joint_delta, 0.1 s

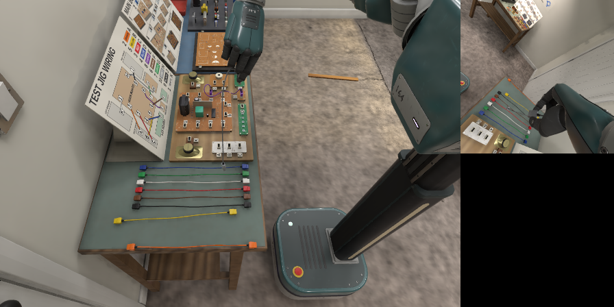R joints 60 64 -43 127 -79 75 144, 415 -127 1148, 24 0 -97, 0 100 0, 3, tips 16 34 124, 16 59 126, 7 45 63, -10 42 56, -22 42 51. Torso joints 780. Base. Camera 455 369 1550, -3 -57 -82, -100 3 1

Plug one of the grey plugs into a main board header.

R459582535512543464428498t503524490i505474488m500499500r500500500l501499500 B500500500
